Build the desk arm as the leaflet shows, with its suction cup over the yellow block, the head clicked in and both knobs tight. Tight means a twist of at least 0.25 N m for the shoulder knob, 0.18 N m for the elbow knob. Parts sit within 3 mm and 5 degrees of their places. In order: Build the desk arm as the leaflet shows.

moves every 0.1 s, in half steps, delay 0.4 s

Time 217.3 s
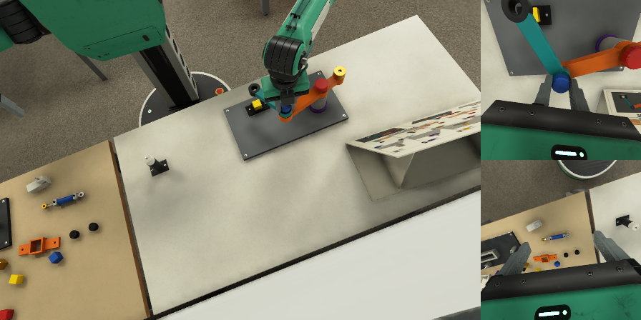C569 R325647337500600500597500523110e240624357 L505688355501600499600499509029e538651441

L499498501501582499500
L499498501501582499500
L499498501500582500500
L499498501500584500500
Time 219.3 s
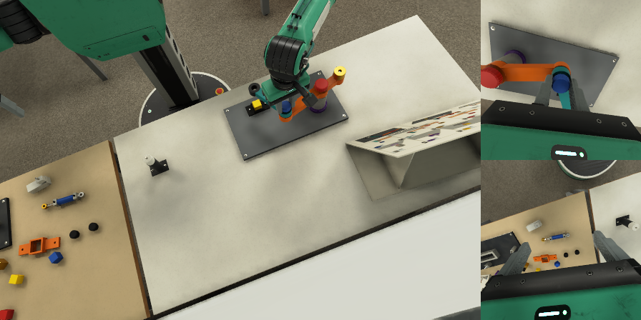C569 R325647337500600500597500523110e240624357 L505688355500600499404500473029e537653441

L499498501500500500516
hold
hold
hold
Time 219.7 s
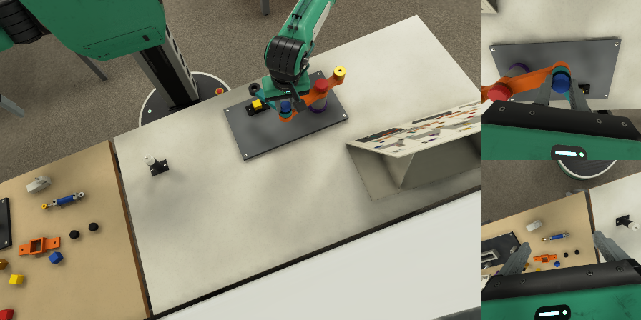C569 R325647337500600500597500523110e240624357 L505688355500600499401500487029e537653441

hold
L500498503500474500500
L499498501500426500500
L499498501499390501500
L499498501499378501500
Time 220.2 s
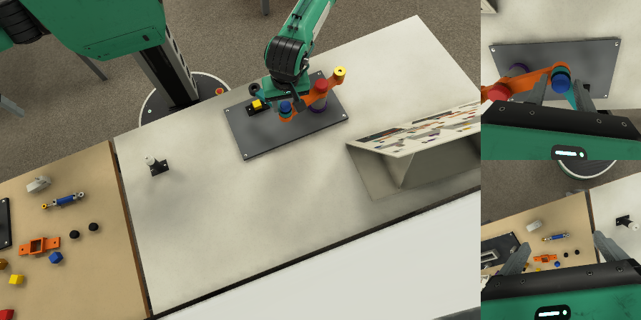C569 R325647337500600500597500523110e240624357 L505688355500600500401500487045e537653441

L500498503499376501500
L499498501500376500500
L499498501500376500500
L499498501499376501500
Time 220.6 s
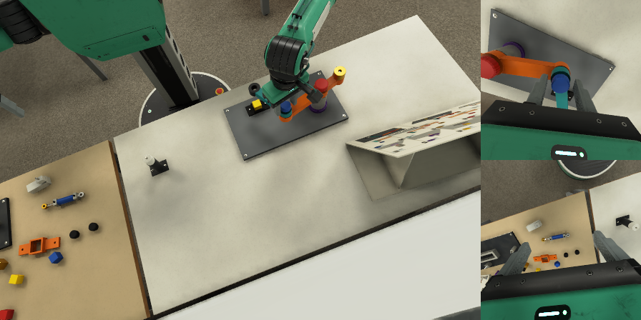C569 R325647337500600500597500523110e240624357 L505688355500600499431499427045e537653441

L500498503497376500500
L500498503500376500500
L499498501499376501500
L500498500499376501500
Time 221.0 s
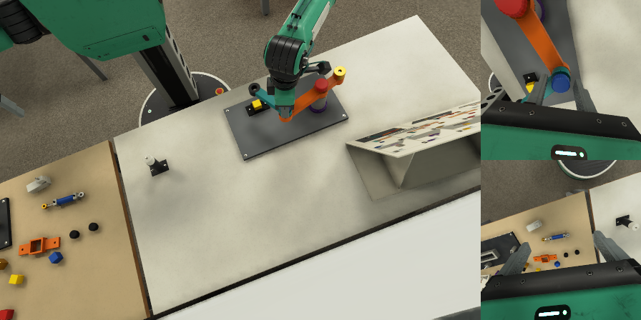C569 R325647337500600500597500523110e240624357 L505688355500600498514498401045e537654441

L500498500499376501500
L500500503499376501500
L498500504500402500500
L500498503500450500500
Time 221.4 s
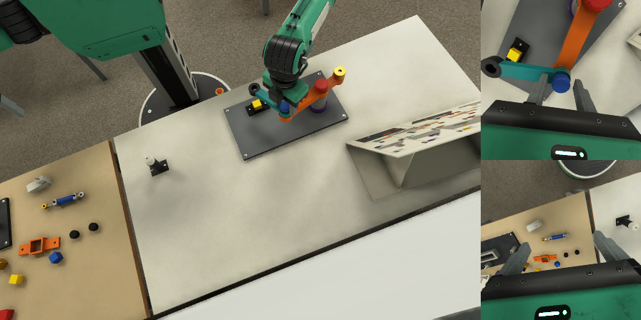C569 R325647337500600500597500523110e240624357 L505688355502600498586498449045e537655441

hold
L499498501
hold
hold
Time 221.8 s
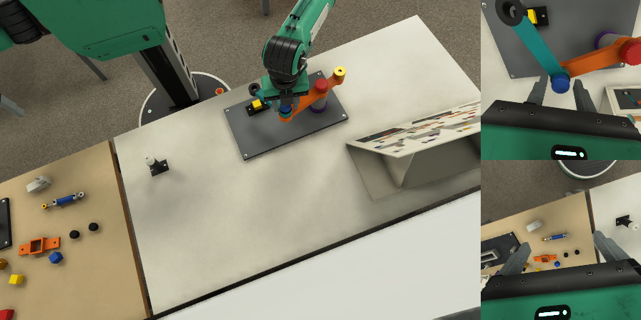C569 R325647337500600500597500523110e240624357 L505688355502600499599498513045e537656440

hold
L499498501500500500497
hold
L499498501500500500497
hold
L500498503500500500497
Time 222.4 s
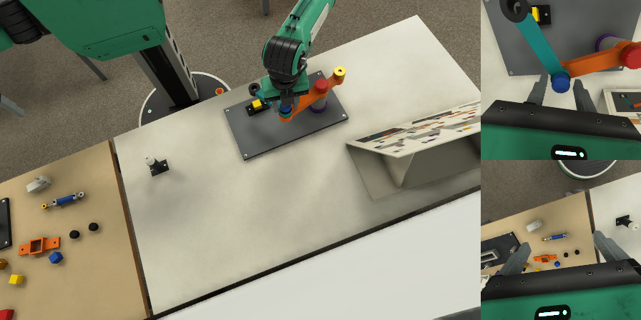C569 R325647337500600500597500523110e240624357 L505688355502600499599498513042e537656440

hold
L499498501500500500497
L499498501
L499498501500500500497
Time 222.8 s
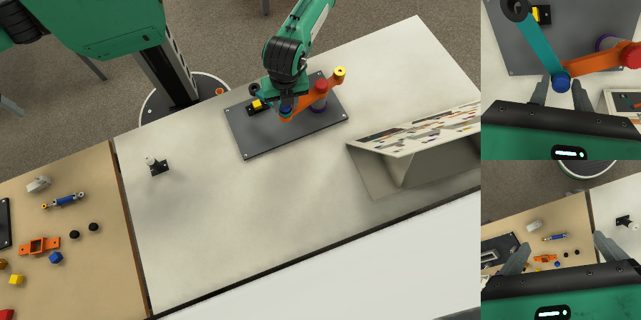C569 R325647337500600500597500523110e240624357 L505688355502600499599498513036e537656440

hold
L499498501500500500497
hold
hold
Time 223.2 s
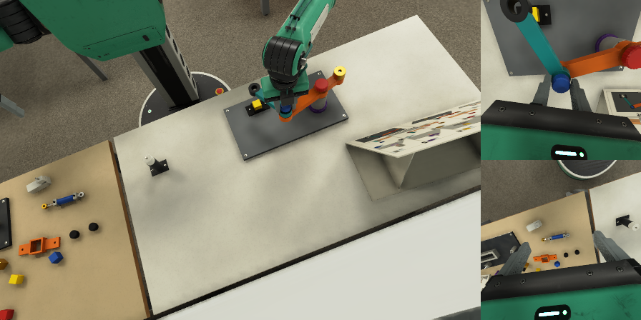C569 R325647337500600500597500523110e240624357 L505688355502600499599498513030e537656440

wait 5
L499498501500518500500
L499498501500550500500
L499498501500574500500
L499498501500582500500
L499498501500582500500
L499498501500584497500
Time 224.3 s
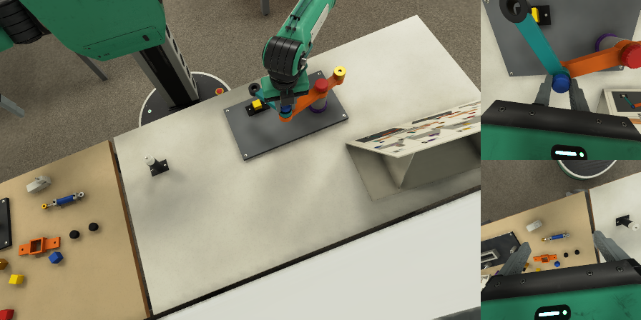C569 R325647337500600500597500523110e240624357 L505688355502600499600498504029e537656440

L499498501500582497500
L497498503501582499500
L497498503500582500500
L499498501500582500500
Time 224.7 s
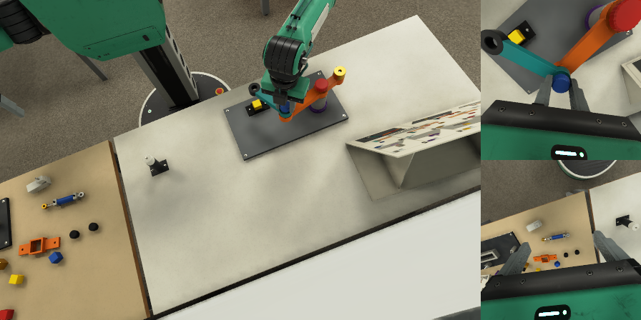C569 R325647337500600500597500523110e240624357 L505688355501600498586498448029e537656440

L500498503500584500500
L500498503500584497500
L500498503500582497500
L499498501500582500500
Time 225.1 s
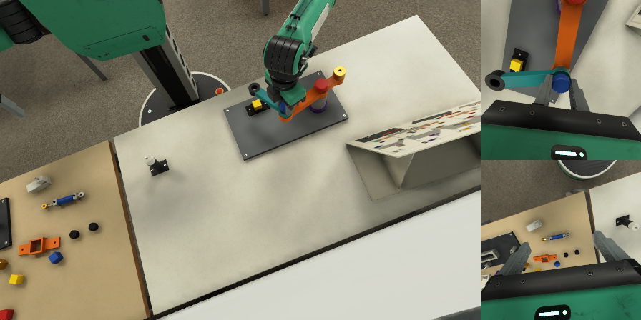C569 R325647337500600500597500523110e240624357 L505688355501600498542498409029e537656440

L499498501500582500500
L499498501500582500500
L500498503501582499500
L500498503500582497500
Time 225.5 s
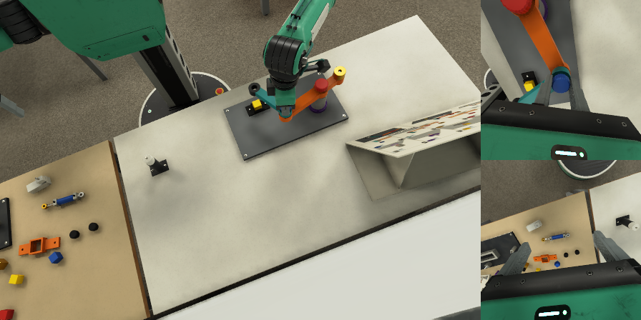C569 R325647337500600500597500523110e240624357 L505688355501600498483498402029e537656440

L500498503499582499500
L500498503500582500500
L500498503501584499500
L499498501500564500500
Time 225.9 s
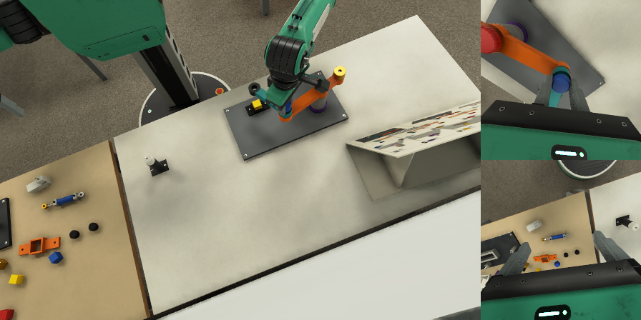C569 R325647337500600500597500523110e240624357 L505688355500600499431499428029e537656440

L499498501500532500500
L499498501500510500500
hold
hold
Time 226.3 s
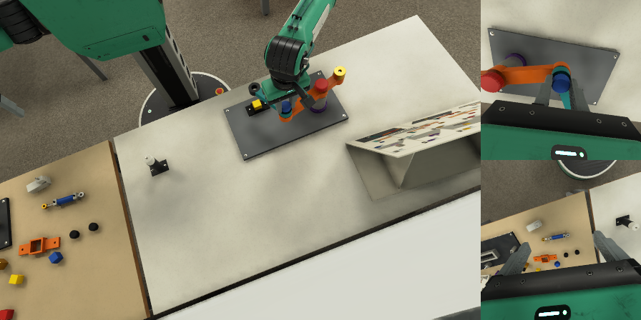C569 R325647337500600500597500523110e240624357 L505688355500600499402500479029e537657440

L499498501500500500516
hold
hold
hold
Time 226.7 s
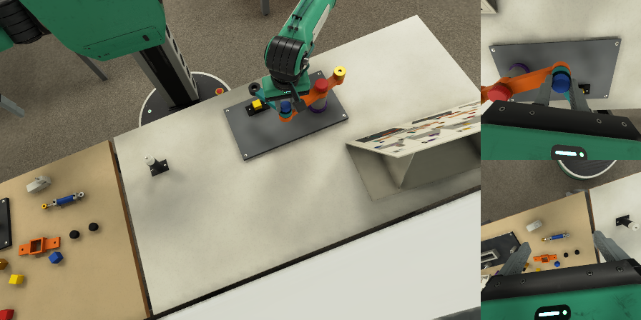C569 R325647337500600500597500523110e240624357 L505688355500600499401500487029e537657440

hold
hold
L500498503500472500500
L499498501500426500500
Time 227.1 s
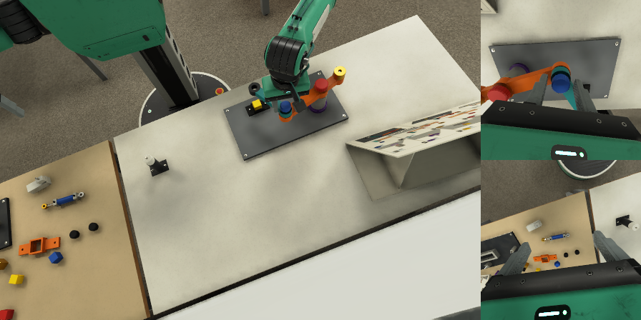C569 R325647337500600500597500523110e240624357 L505688355500600500401500487045e537657440

L499498501499390501500
L499498501499378501500
L500498503499374501500
L499498501500376500500
L500498500500376500500
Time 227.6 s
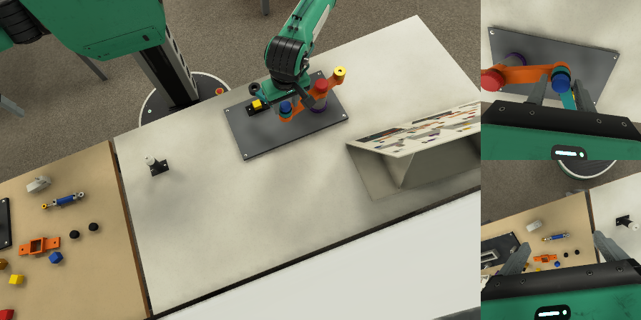C569 R325647337500600500597500523110e240624357 L505688355500600499416499445045e537657440

L499498501499376501500
L500498503499376501500
L500498503500376500500
L499498501500376500500
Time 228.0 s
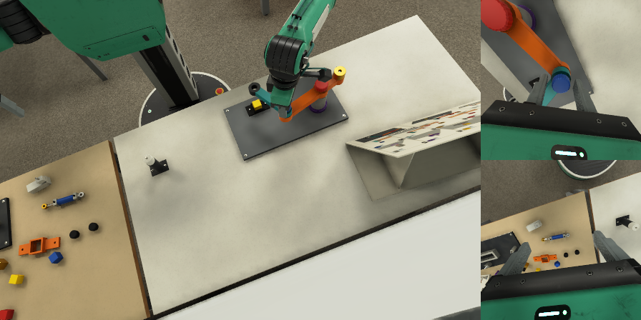C569 R325647337500600500597500523110e240624357 L505688355500600498491498400045e537658440

L499500501499376501500
L499498501499376501500
L500498503499374501500
L499498501500404500500
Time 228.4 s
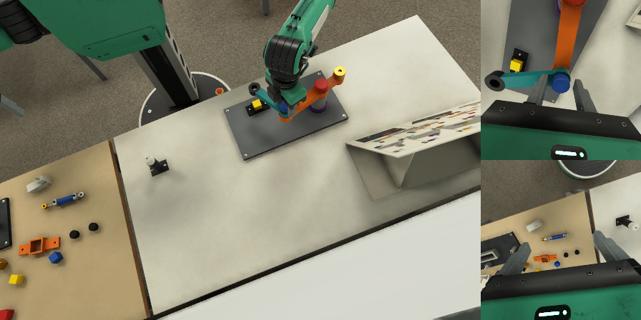C569 R325647337500600500597500523110e240624357 L505688355501600499572498431045e537659440

L499498501500450500500
hold
hold
hold
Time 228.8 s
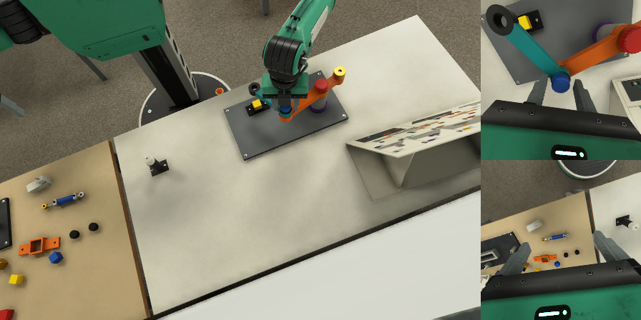C569 R325647337500600500597500523110e240624357 L505688355502600499600498507045e536660439

hold
L499498501500500500497
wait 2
L500498503499500499497
hold
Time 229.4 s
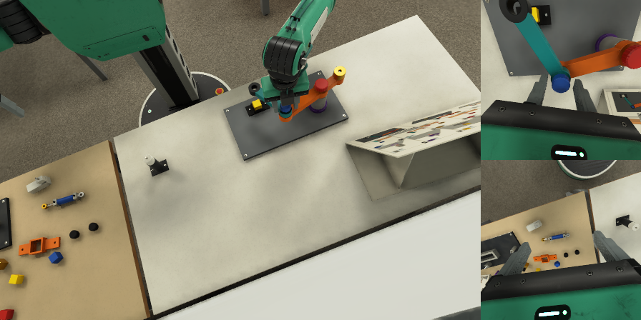C569 R325647337500600500597500523110e240624357 L505688355502600499599498513045e536660439

L500498503500500500497
hold
L499498501500500500497
hold
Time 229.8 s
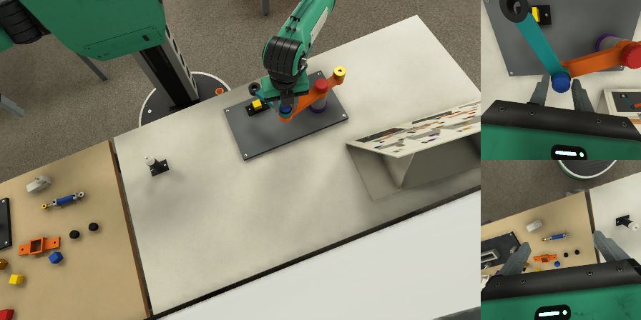C569 R325647337500600500597500523110e240624357 L505688355502600499599498513039e536660439

L499498501500500500497
hold
L499498501500500500497
hold
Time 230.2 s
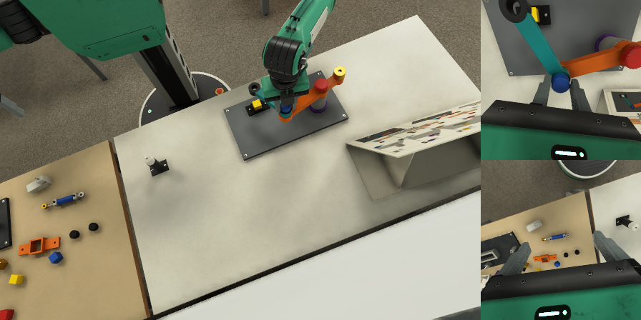C569 R325647337500600500597500523110e240624357 L505688355502600499599498513033e536660439

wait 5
L500498503500518500500
L499498501500550500500
L499498501500574500500
L499498501500582500500
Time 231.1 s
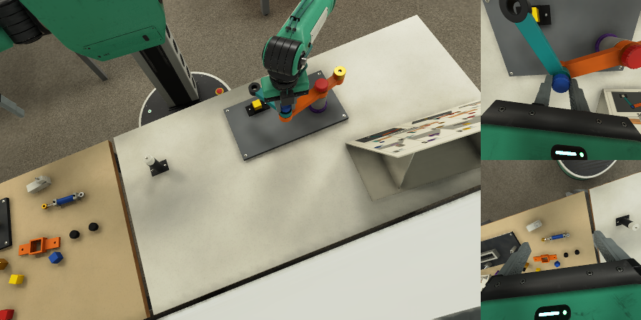C569 R325647337500600500597500523110e240624357 L505688355502600499599498513029e536660439

L499498501500582497500
L499498501500582497500
L500498503501582499500
L500498503500582500500
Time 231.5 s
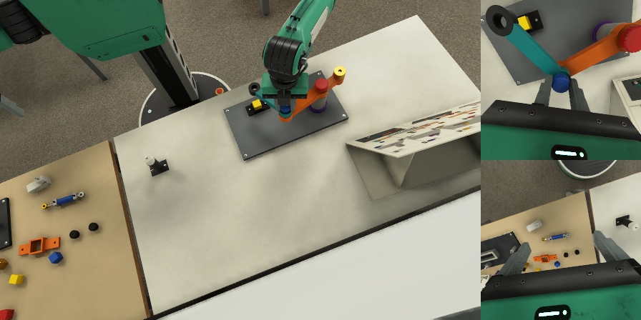C569 R325647337500600500597500523110e240624357 L505688355501600499597498475029e536660439

L500500503500582500500
L499500501500582497500
L499500501500582497500
L499498501501582499500
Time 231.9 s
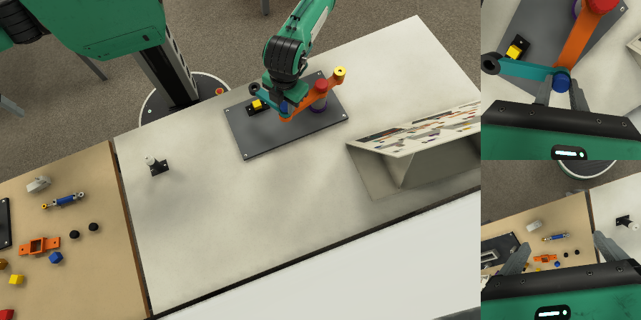C569 R325647337500600500597500523110e240624357 L505688355501600498571498430029e536659439

L499498501500582500500
L499498501500582500500
L500498503499584499500
L500498503499582499500
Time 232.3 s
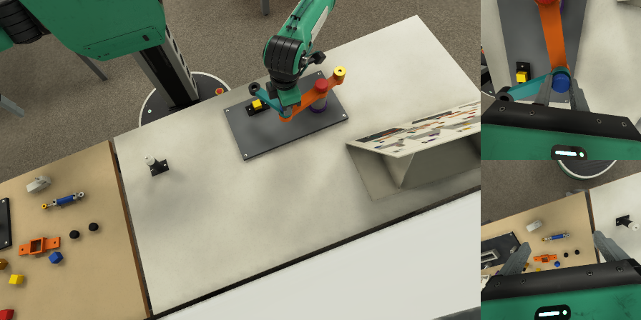C569 R325647337500600500597500523110e240624357 L505688355501600498512498401029e536659439

L499498501500582500500
L499498501501582499500
L499498501501582499500
L499498501500582500500
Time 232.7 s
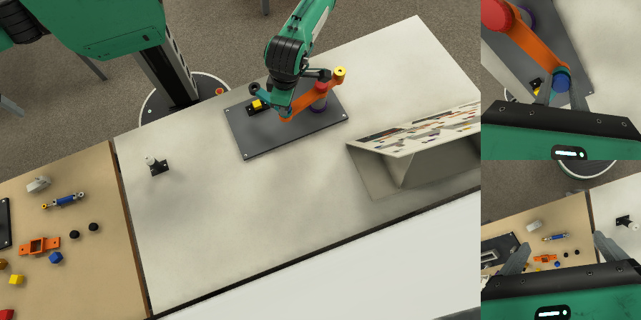C569 R325647337500600500597500523110e240624357 L505688355500600498454499411029e537659440

L499498501500582500500
L500498503500564500500
L499498501500534500500
hold
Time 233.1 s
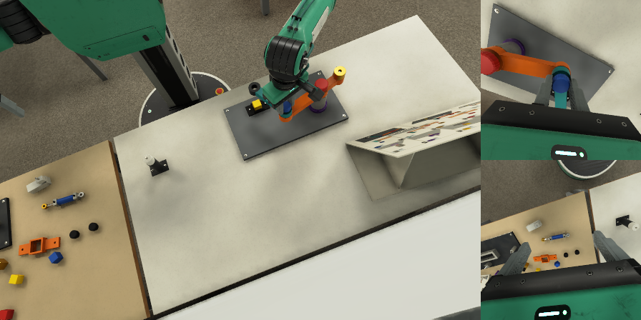C569 R325647337500600500597500523110e240624357 L505688355500600500412500452029e536659439

hold
L499498501500500500516
hold
hold
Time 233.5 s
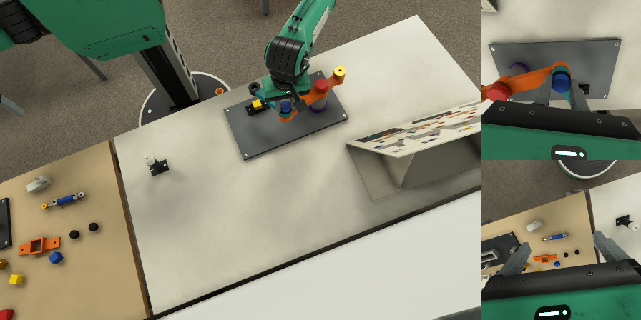C569 R325647337500600500597500523110e240624357 L505688355500600500401500487029e536659439

hold
hold
L500498503500474500500
L500498503500430500500
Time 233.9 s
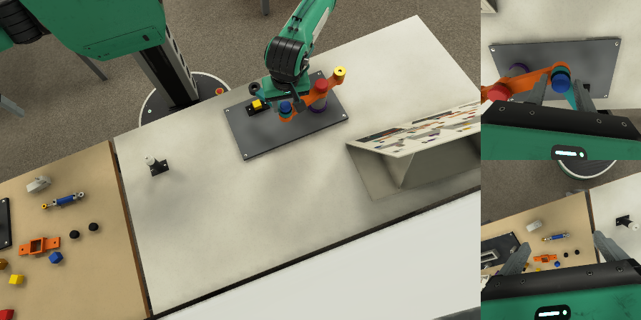C569 R325647337500600500597500523110e240624357 L505688355500600500401500487045e536660439

L499498501499398501500
L499498501499386501500
L499498501499384501500
L499500501500410500500
L499498501500454500500
